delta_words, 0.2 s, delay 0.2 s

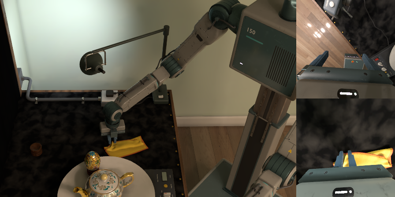R -87 1529 1314, -1 100 3, 97 0 23, 14. L 284 1307 616, 0 100 0, -75 0 66, 110. Camera 1543, 4 69 73, 100 -6 0

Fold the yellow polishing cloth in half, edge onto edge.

R right 7 down 3 away 2 tipaway 0 close 6 L right 0 tipaway 0
